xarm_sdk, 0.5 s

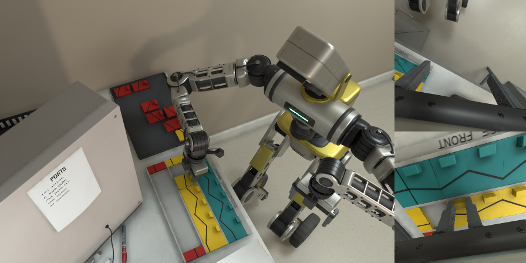R 419 -180 32, 9 -3 -99, 34 94 0, 21. L 309 208 197, 0 0 -100, 0 100 0, 110. Base. Camera 872 309 1176, -42 -44 -80, -72 69 1
right.set_servo_cartesian([418.6, -180.0, 32.2, -180.0, 5.7, 160.3])
right.set_gripper_position(160)
left.set_servo_cartesian([309.5, 208.4, 196.9, 180.0, 0.1, -180.0])
left.set_gripper_position(850)
base.move(0.0, 0.0, 0.0)

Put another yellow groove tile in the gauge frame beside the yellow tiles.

right.set_servo_cartesian([418.6, -180.8, 28.3, -180.3, 1.1, 160.2])
right.set_gripper_position(0)
left.set_servo_cartesian([309.3, 208.6, 196.8, 180.0, 0.1, -180.0])
base.move(-0.1, 0.1, 0.0)
